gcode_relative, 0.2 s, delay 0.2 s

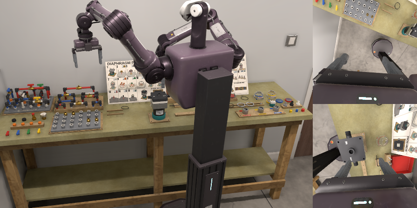R 467 -15 231, 1 0 -100, 95 -32 1, 84. L 313 467 497, 0 0 -100, 0 -100 0, 110. Base. Camera -1135 756 1064, 80 -36 -49, -41 -91 0

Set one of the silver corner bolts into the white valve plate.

T1 G91 G1 X29.6 Y-29.2 Z-22.2 A0.3 B-0.4 C-2.6 S25.6
T2 G91 G1 X0.1 Y0.4 Z-0.2
